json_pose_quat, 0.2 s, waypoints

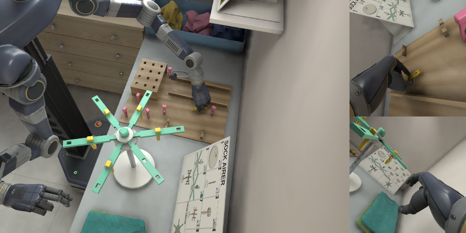R 255 -476 1052, 59 -2 -81, 80 21 57, 70, tips 15 4 125, 24 89 126, 6 89 125, -10 40 66, -21 39 60. L 596 138 817, 17 8 -98, -41 91 0, 2, tips 15 -34 125, 16 -58 126, 7 -44 66, -10 -41 59, -21 -41 54. Base. Camera 623 -575 1893, -10 50 -86, 97 25 3
{"right": {"position": [0.255, -0.476, 1.052], "rotation": [0.246, 0.601, 0.738, 0.185], "gripper": 0.070, "thumb": [0.015, 0.004, 0.125], "index": [0.024, 0.089, 0.126], "middle": [0.006, 0.089, 0.125], "ring": [-0.010, 0.040, 0.066], "little": [-0.021, 0.039, 0.060]}, "left": {"position": [0.596, 0.138, 0.817], "rotation": [0.093, -0.209, 0.973, 0.022], "gripper": 0.002, "thumb": [0.015, -0.034, 0.125], "index": [0.016, -0.058, 0.126], "middle": [0.007, -0.044, 0.066], "ring": [-0.010, -0.041, 0.059], "little": [-0.021, -0.041, 0.054]}, "base": [0.000, 0.000, 0.000]}

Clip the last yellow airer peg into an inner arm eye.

{"right": {"gripper": 0.071, "ring": [-0.010, 0.041, 0.066]}, "left": {"position": [0.596, 0.137, 0.825], "gripper": 0.000, "thumb": [0.016, -0.040, 0.123], "index": [0.017, -0.053, 0.125], "middle": [0.007, -0.044, 0.067], "ring": [-0.010, -0.042, 0.059]}}
